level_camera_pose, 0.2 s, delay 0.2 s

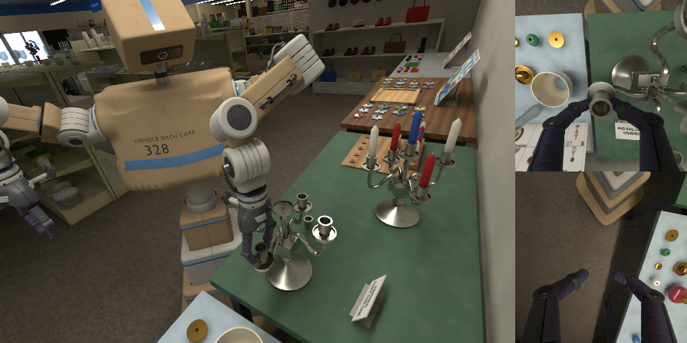R -558 376 432, 0 100 0, 89 -1 -45, 36, tips 0 -27 146, 0 26 146. L -46 447 381, 0 100 0, 56 0 83, 23, tips 0 20 145, 0 -20 146. Base. Camera 637, -6 53 85, 99 12 0
R360594358500600500589499455036t500500500i500500500 L488612345500600500556500583023t500500500i500500500 B500500500

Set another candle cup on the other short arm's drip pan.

Ri500501500 L488613345500600500556500583008t500484494i500525489
